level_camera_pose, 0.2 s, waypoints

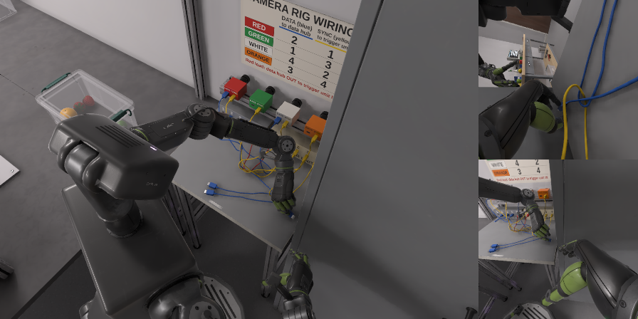R 101 950 312, -44 78 44, 71 0 70, 96, tips 15 -12 123, 21 106 124, 4 106 125, -13 107 122, -28 104 102. L 163 1061 555, 48 81 -32, 54 1 84, 13, tips 15 -27 125, 15 -67 126, 7 -43 74, -10 -41 66, -21 -39 59. Base. Camera 1085, -1 81 58, 100 1 0
R525737328456578544571500570096t500500500i500500500m500500500r500500500l500500500 L541765389548581468554501584013t500500500i500500500m500500500r500500500l500500500 B500500500

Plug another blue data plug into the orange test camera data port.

L541765389549581468554500584013t500500499l501500499
